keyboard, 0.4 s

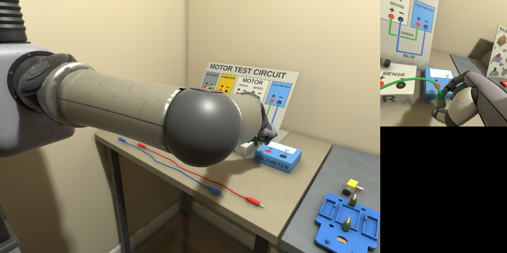R 204 310 614, -11 88 46, 97 0 25, 3, tips 14 27 90, 15 48 92, 6 37 53, -8 35 47. Base. Camera 404, 1 39 92, 100 -1 0

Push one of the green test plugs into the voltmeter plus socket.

> d30 r7 w17 i14 e8 j2 x3
